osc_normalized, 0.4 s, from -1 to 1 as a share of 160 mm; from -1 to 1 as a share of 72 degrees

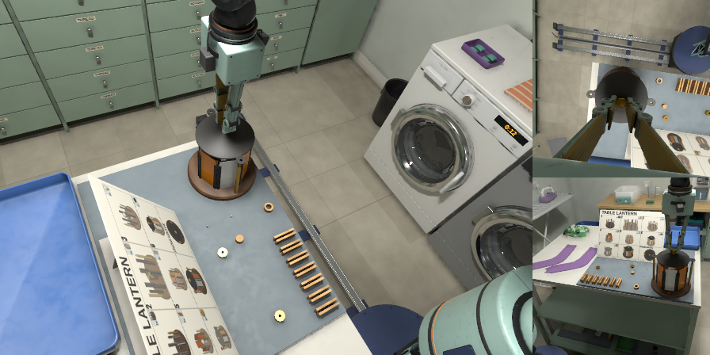R 428 -752 1055, 0 0 -100, 0 100 0, 24. Camera 712 -229 1686, -38 -43 -82, -87 48 15

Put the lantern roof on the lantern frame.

[0.001, -0.006, -0.054, 0.000, 0.000, 0.000, 1.00]
